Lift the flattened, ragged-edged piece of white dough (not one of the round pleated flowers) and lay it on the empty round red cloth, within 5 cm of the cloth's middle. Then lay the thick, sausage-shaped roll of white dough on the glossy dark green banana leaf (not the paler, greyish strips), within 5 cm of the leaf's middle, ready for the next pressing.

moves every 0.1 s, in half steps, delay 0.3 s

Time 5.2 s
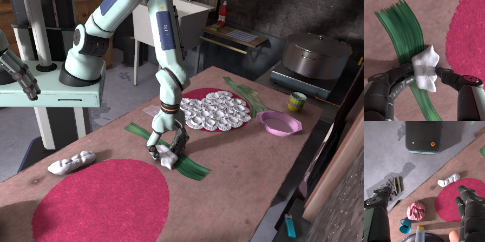C536 R390600396500600500599500516152t500408677i515590678m485590678e318522449 L503661418500600500419500441050t500537677i515465678m485465678e475535481

Lt500482494i500514496m500513496
Lt500477492i500518495m500517495
Lt500482493
Lt500485495i500514496m500512497
Lm500511497
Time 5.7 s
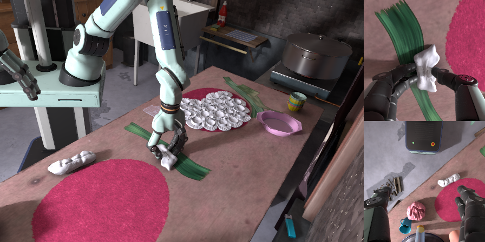C536 R390600396500600500599500516152t500408677i515590678m485590678e318523449 L503661418500600500419500441029t500526676i515474678m485475677e475535481

Li500512496
Li500511497m500509498
Lt500492498i500509498m500506499
Lt500494499i500506499m500504500
L498500499t500497500i500504499m500502500
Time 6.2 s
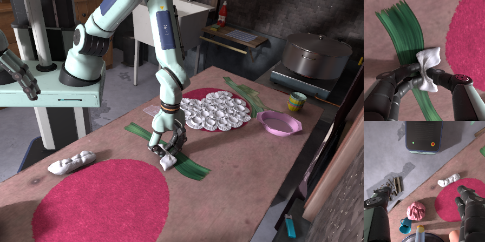C536 R390600396500600500599500516152t500408677i515590678m485590678e318522449 L503660418500600500419500441010t500516674i515482677m485485676e475535481

L498490499
L498476499t500496499i500505499
L498452499500498500500t500496499
L496430495500496500500m500502500
L483420477500488500500
L469426457500476500500i500504499
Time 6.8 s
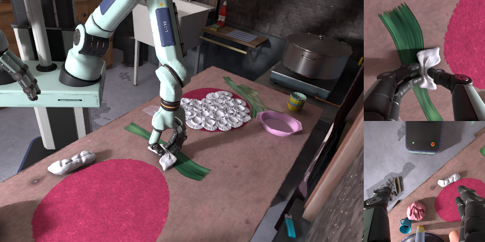C536 R390600396500600500599500516152t500408677i515590678m485590678e318523449 L503658418500600500419500441014t500518676i515481678m485483677e474534482

L454452439502468501500m500503499
L444478429502464501500
L439494421500464500500
L439498421500464500500
L439500421500464500500
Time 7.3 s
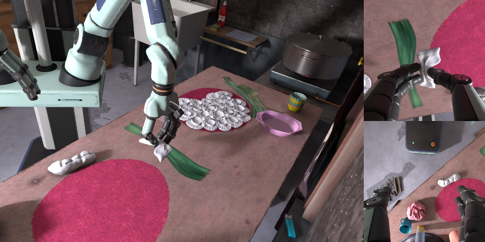C536 R389600396500600500599500516152t500408677i515590678m485590678e318523449 L495640408500600500433500426014t500518676i515481678m485483678e468529483

L439500421500464500500
L438504420498464499500e474526441
L439508421498464499500e474532441
L443518426500466500500
L449528432500472500500
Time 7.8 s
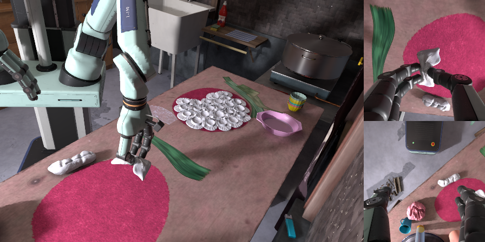C536 R390600396500600500599500516152t500408677i515590678m485590678e318522449 L480640388500600501459500409014t500518676i515482678m485483678e461534467

L460532449498482499500
L474526469m500503499
L489514487497498501500
hold
hold
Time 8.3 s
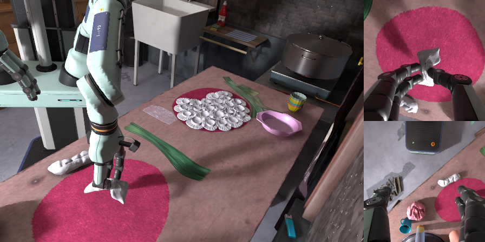C536 R389600396500600500599500516152t500408677i515590678m485590678e318523449 L465646369500600501486501401013t500518676i515482678m485483678e454544451

hold
hold
L503514490i500504499
L507528483
L508540486
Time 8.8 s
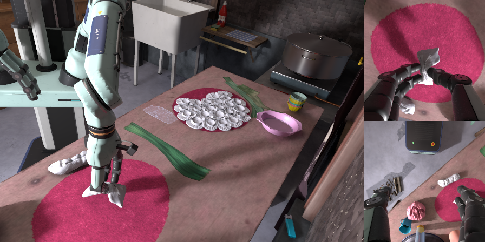C536 R390600396500600500599500516152t500408677i515590678m485590678e318523449 L464647368500600500486500401013t500518676i515482678m485483678e453545450

L504542493m500503499
L501538498
L499530502
L499518502t500503500i500497500m500497500
L500508500t500514501i500486500m500485501
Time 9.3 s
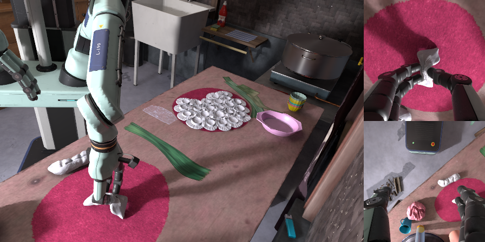C536 R390600396500600500599500516152t500408677i515590678m485590678e318523449 L466656365500600500486500401012t500518676i515482678m485483678e454550445

Lt500522501i500480500m500478501
Lt500520500i500482500m500481500
Lt500511500
Lm500496500
hold
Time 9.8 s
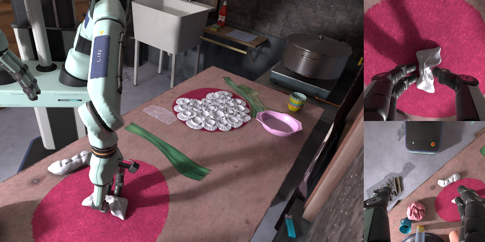C536 R390600396500600500599500516152t500408677i515590678m485590678e318523449 L466660365500600500486500401045t500534677i515467678m485467678e454552444

R498500499 L500490500t500503500i500496500m500496500
R494500499 L497474501t500505500i500495500m500495500
R487498499 L497452501
R480498498 L493434505500498500500
R477500496 L480430519500486500500e490458529
R474500497 L465438533500474500500e485448538
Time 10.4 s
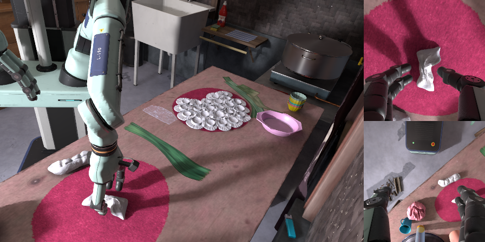C536 R389600396500600500599500516152t500408677i515590678m485590678e318523449 L466657365500600500486500401063t500544677i515458678m485458678e454550445

R471500497 L451460545502466501500e480448539
R470500496 L446482550503466499500e479454536
R475500495 L455496541503472499500e482468527
R481498496 L467500529500480500500e480476519
R483500497 L472500525502484501500e471480514
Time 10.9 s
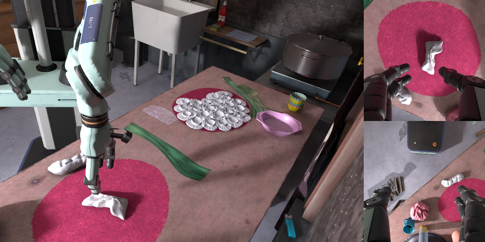C536 R383600395500600500599500516152t500408677i515590678m485590678e313521450 L458642372500600499503499400067t500546677i515456678m485456678e450538454

R483500497 L472500525502484501500e452476507
R483500497 L472500525500482500500e433474505
R485500498 L472498525500482500500e425476505
R485500498 L471498527500482500500e424480504
R485498498 L471500527500482500500e424482507
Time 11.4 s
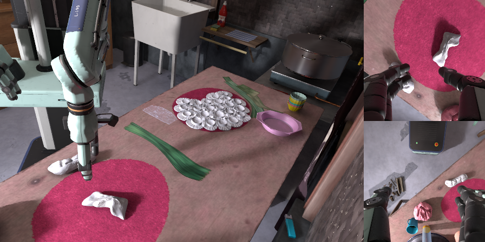C536 R377600394500600500599500516152t500408677i515590678m485590678e309520451 L449641380500600500524500403067t500546677i515456678m485456678e442531459

R483500497 L466502531503480499500e420486507
R481500496 L461502535503476499500e412490509
R480500498 L460502537500474500500e405494512
R480500498 L456514540500474500500e402500510
R482500499 L452528544501474498500e400510505
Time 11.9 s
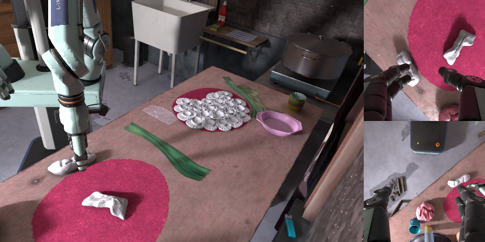C536 R373600394500600500599500516152t500408677i515590678m485590678e307519452 L440641388500600500541500409067t500546677i515456678m485456678e421525461

R486500496 L465538533501482498500e420518495
R489500498 L484540516500492500500e449524484
R496500500 L497528505e477518484
hold
hold
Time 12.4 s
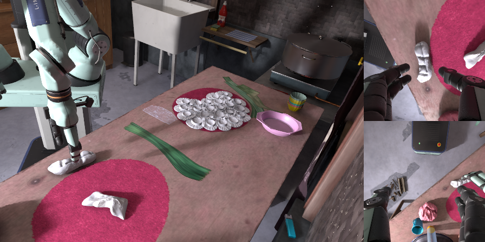C536 R368600393500600500599500516152t500408677i515590678m485590678e304519453 L429646398501600500560499420067t500546677i515456678m485456678e397526464

R500500500
hold
L501504498t500497500i500503500m500503500
L502516497t500496500e486516485
L502528492t500499500i500501500m500501500e474528473
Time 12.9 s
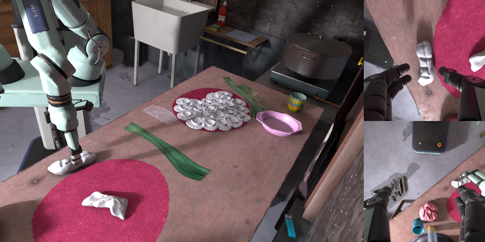C536 R367600393500600500599500516152t500408677i515590678m485590678e303519454 L429650399500600500561500421067t500546677i515456678m485456678e393528462

L501536494t500499500i500501500m500501500e471534470
L502538497e476532474
L503530499e481526480
L502518501e488516489
L500508500
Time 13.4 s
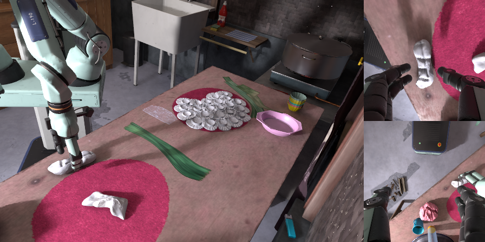C536 R367600393500600500599500516152t500408677i515590678m485590678e303519454 L429655398500600500561500421063t500543677i515458678m485458678e389533457

L500502500
hold
Lt500497500i500503500m500503500
Lt500493500i500506500m500506500
Lt500490500i500509500m500509500
Lt500489500i500511500m500511500
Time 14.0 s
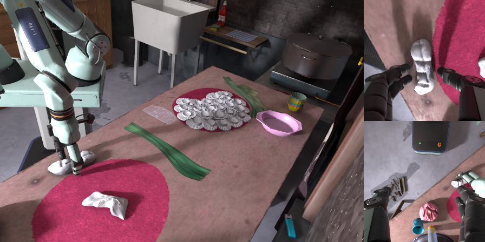C536 R367600393500600500599500516152t500408677i515590678m485590678e303519454 L429660397500600500561500421062t500543677i515458678m485458678e386537454

Lt500489500i500512500m500512500
Lt500494500i500511500m500511500
Lt500494500i500505500m500505500
Lt500496499i500502499
Lt500488496i500508497m500508497
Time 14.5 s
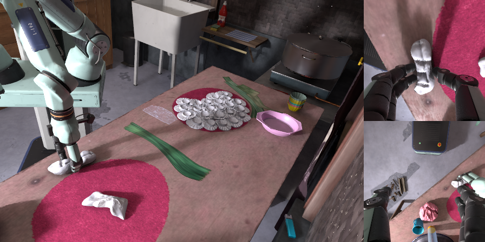C536 R367600393500600500599500516152t500408677i515590678m485590678e303519454 L429660397500600500561500421037t500530677i515471678m485471678e386537454

Lt500481493i500514495m500514495
Lt500479492i500516495m500516494
Lt500484494m500514496
Lt500488495i500510497m500510497
Lt500492497i500507498m500508498
Lt500494498i500505499m500505499
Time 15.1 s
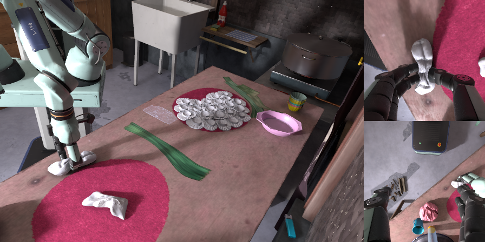C536 R367600393500600500599500516152t500408677i515590678m485590678e303519454 L429660397500600500561500421017t500519675i515480676m485479676e386537454

Lt500497500i500503500m500503500
Lt500498500i500502500m500502500
L500496500t500498500i500502500m500502500
L500486500e483504502
L500468500e468506507
L500442500500502500500e467500518
L505424503500508500500e486484529
L520418509500518500500e517464535
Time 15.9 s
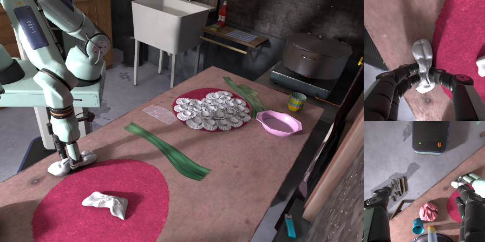C536 R367600393500600500599500516152t500408677i515590678m485590678e303519454 L429658398500600500561500421019t500521676i515479678m485479678e385537455

L538428515502528501500e543454534
L552454523502534501500
L560478528502536501500
L563490527501538498500
L566496526501538498500e568472514
